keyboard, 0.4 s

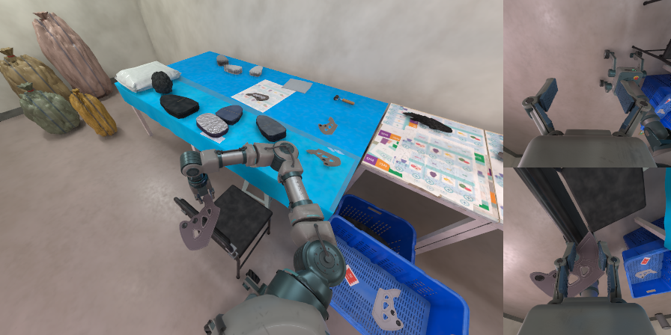R -188 625 356, 1 100 1, 89 -1 45, 39. L -582 556 -152, 0 100 0, 67 0 74, 96. Base. Head -48 50. Camera 1556, 0 77 64, 100 0 0

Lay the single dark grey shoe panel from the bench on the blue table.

R> d64 f9 w40 e13 x9
